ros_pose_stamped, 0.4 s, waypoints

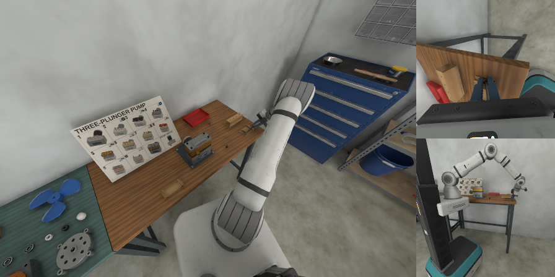R 541 -416 823, 37 38 -85, -78 -36 -51, 11. Base. Head -20 49. Camera -3 123 1484, 62 -23 -75, -35 -94 0
pose: {position: {x: 0.5407, y: -0.4164, z: 0.8227}, orientation: {x: -0.823, y: 0.496, z: -0.065, w: 0.269}}
gripper: {position: 0.0107}
base: {forward: 0.0000, left: 0.0000, turn_left: 0.000}
head: {pan: -0.352, tilt: 0.852}

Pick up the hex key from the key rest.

pose: {position: {x: 0.5104, y: -0.3967, z: 0.8652}, orientation: {x: -0.821, y: 0.510, z: -0.100, w: 0.235}}
gripper: {position: 0.0108}
